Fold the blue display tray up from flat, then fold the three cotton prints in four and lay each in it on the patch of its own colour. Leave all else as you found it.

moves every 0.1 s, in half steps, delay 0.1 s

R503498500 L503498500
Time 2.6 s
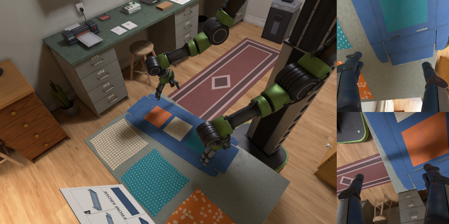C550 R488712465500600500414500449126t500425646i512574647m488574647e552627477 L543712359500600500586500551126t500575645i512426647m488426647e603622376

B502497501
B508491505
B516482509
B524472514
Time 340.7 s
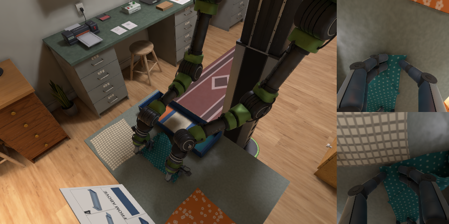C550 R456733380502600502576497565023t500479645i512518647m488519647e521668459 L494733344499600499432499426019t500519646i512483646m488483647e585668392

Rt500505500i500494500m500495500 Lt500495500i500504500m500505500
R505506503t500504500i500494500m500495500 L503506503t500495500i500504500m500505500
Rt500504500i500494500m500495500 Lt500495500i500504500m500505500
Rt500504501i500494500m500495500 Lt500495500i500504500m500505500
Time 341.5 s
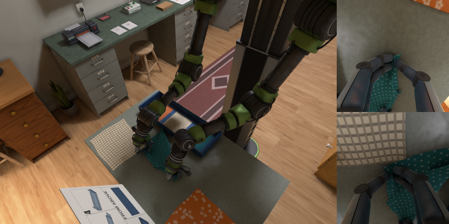C550 R456733380502600502576497565002t500488646i512508647m488508647e521668459 L494733344499600499432499426000t500509646i512492646m488492647e585668392

R503506503t500501500i500499500m500494500 L504508502t500500499i500504501m500506500
Rt500501499i500498499m500496499 Lt500500499i500505500m500501499
Rt500505498i500495498m500495498 L503508500i500506499
Rt500509497i500493497m500494497 Lt500496499i500502499m500503499
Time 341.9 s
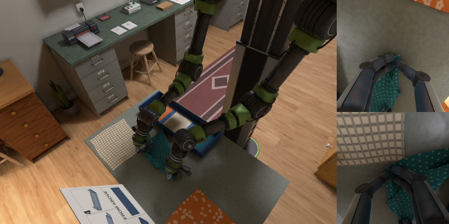C550 R456733380503600502576496565000t500490645i512505647m488504647e521668459 L494733344499600499432499426000t500510646i512496647m488494647e585668392

Rt500510497i500493497m500494497 L503506500t500493498i500503498m500506498
R503506503 Lt500491496i500505497m500509497
Lm500508497
Lt500492497
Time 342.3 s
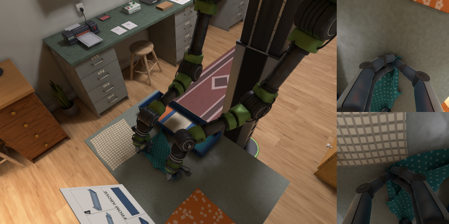C550 R456733380503600502576497565000t500491645i512505647m488504647e521668459 L494733344499600499432499426000t500509645i512496646m488496646e585668392

hold
hold
L504506502
R504508505
hold
hold
L504508502
hold
hold
L504506502
hold
hold
hold
R504506505
hold
hold
L504508502
R503508503
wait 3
R506488500498502504500 L503488500500500500500
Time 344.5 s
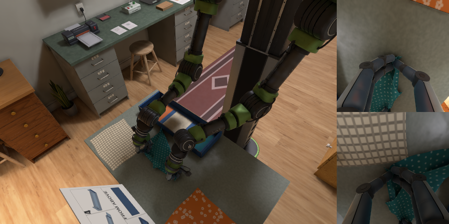C550 R456733380503600502576497565000t500492645i512505647m488504647e521668459 L494733344499600499432499426000t500508645i512496646m488496646e585668392

R506470498495502507500 L503470497498500501500
R505454493492502509500 L502452493497500503500
R502442490492502509500 L499442490495500504500
R501440489494500508500 L500440487495500504500
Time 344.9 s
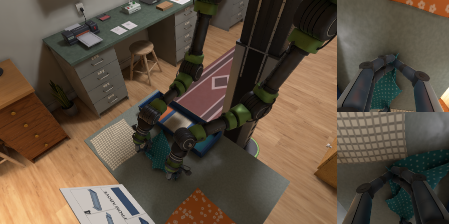C550 R456727379498600498577503564000t500492646i512505647m488504647e523670461 L494727343498600498432497426000t500508645i512496646m488496646e586668393

R498442486495500507500 L497442484494500505500
R497444484495500507500 L494444481
R494444481495502507500 L493444480494502505500
R496444483494502505500 L492444481
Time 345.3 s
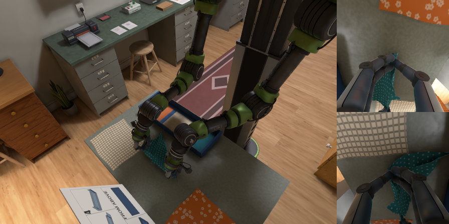C550 R456719377495600496576506564000t500492646i512505647m488504647e523669460 L493719340496600495432493427000t500508645i512496646m488496646e586668392

R496442483494502505500 L493442482494502505500
R496442483495502504500 L494442481494502505500
R496442483497502505500 L494444481494502505500
R496444480497502505500 L493444480495502504500
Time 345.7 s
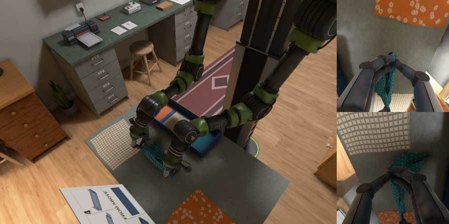C550 R454710374492599493577510563000t500492646i512505647m488504647e522669458 L491710337493599492432489428000t500508645i512496646m488496646e585668391

R496446480497502505500 L492446478495502504500
R492448478497502505500 L491446477495500504500
R488448476495500504500 L488450473495500504500
R486450475495500504500 L485450473495500504500
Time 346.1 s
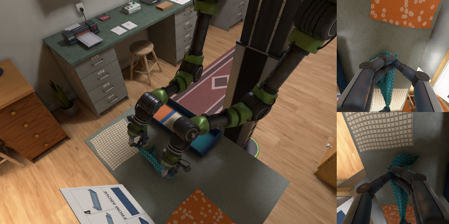C550 R453701370489599492577514562000t500492646i512505647m488504647e521667455 L489701333491599490432486428000t500508645i512496646m488496646e583666389

R485450473495500504500 L484450472495502504500
R487450472497502505500 L484450472
R487450472 L484450469495502504500
R487452472498502504500 L484452469
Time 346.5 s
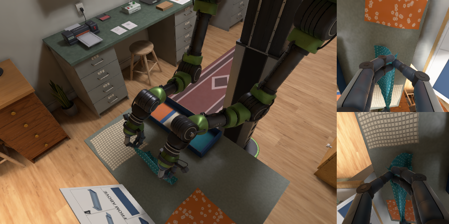C550 R450693365487599490577517561000t500492646i512505647m488504647e518665451 L486693328488599488431483429000t500508645i512496646m488496646e579664387

R487452472497502503500 L484452469495502504500
R487452472495502504500 L485450470
R486452475 L485452473497502505500
R490464482 L489464481
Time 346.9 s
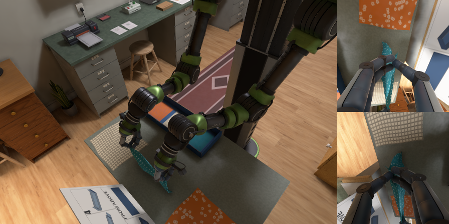C550 R448686361485598488578519560000t500492646i512505647m488504647e516662446 L484686323487598486431481430000t500508645i512496646m488496646e575661383

hold
R500492497498500501500
hold
hold
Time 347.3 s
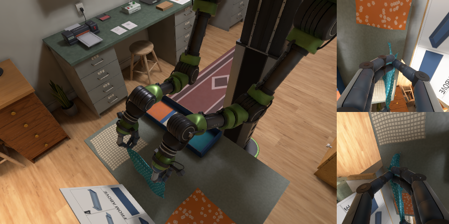C550 R447684359484598488577520560000t500492646i512505647m488504647e515661445 L483684322485598486431480431000t500508645i512496646m488496646e575660382

hold
hold
hold
hold
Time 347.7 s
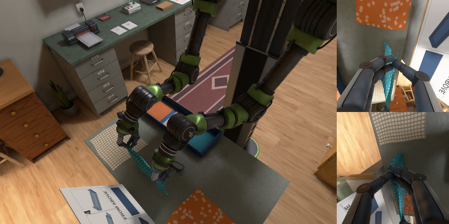C550 R447684359484598488577520560000t500492646i512505647m488504647e515661445 L483684322485598486431480431000t500508645i512496646m488496646e575660382

hold
hold
hold
hold
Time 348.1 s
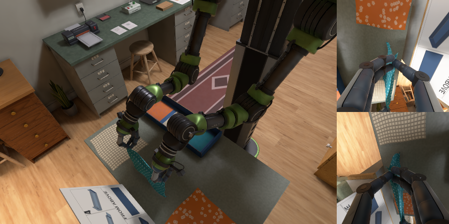C550 R447684359484598488577520560000t500492646i512505647m488504647e515661445 L483684322485598486431480431000t500508645i512496646m488496646e575660382

hold
hold
hold
hold
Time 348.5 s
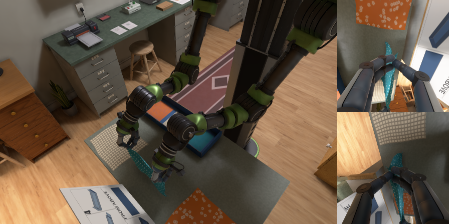C550 R447684359484598488577520560000t500492646i512505647m488504647e515661445 L483684322485598486431480431000t500508645i512496646m488496646e575660382

hold
hold
hold
hold
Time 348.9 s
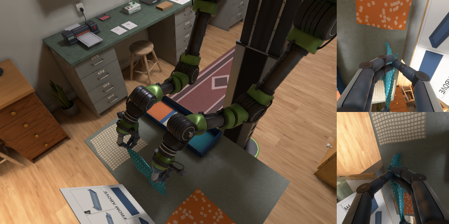C550 R447684359484598488577520560000t500492646i512505647m488504647e515661445 L483684322485598486431480431000t500508645i512496646m488496646e575660382

hold
hold
hold
hold
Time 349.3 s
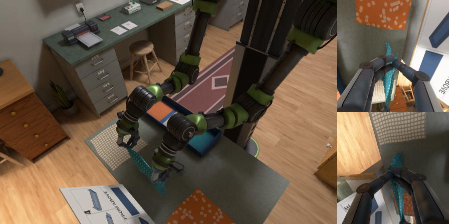C550 R447684359484598488577520560000t500492646i512505647m488504647e515661445 L483684322485598486431480431000t500508645i512496646m488496646e575660382

hold
hold
hold
hold
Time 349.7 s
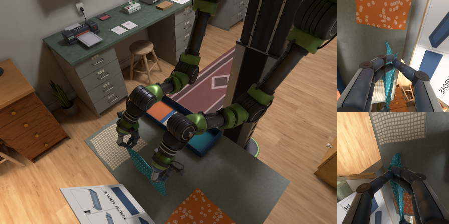C550 R447684359484598488577520560000t500492646i512505647m488504647e515661445 L483684322485598486431480431000t500508645i512496646m488496646e575660382

hold
hold
hold
hold
hold
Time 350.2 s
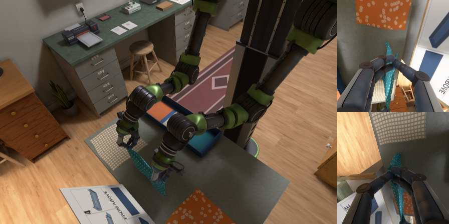C550 R447684359484598488577520560000t500492646i512505647m488504647e515661445 L483684322485598486431480431000t500508645i512496646m488496646e575660382

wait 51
R511508509 L512508511
R520516520 L521518519
R529524528500498503500 L529526528
R532526531 L532526531
R533526532 L534526534
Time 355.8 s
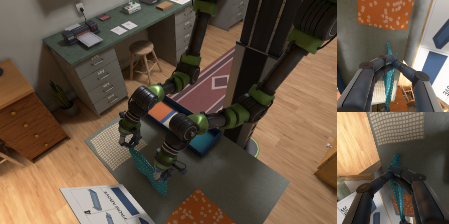C550 R450687362484598487577521560000t500492646i512505647m488504647e518664449 L486687324485598486431480431000t500508645i512496646m488496646e579663385

R534526534 L536526533
R534524534 L536524533
R534524534 L534524534
R534522534 L534522534
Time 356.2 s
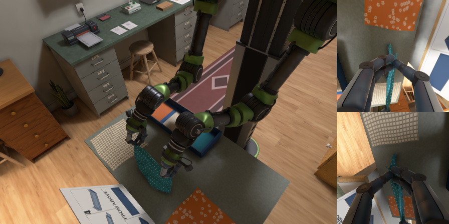C550 R456691367483598487577521561000t500492646i512505647m488504647e522668455 L492692330485598486431479431000t500508645i512496646m488496646e585667389

R536524533 L534522534
R536524533 L536526533
R534526531 L536528533
R533528532 L534528531
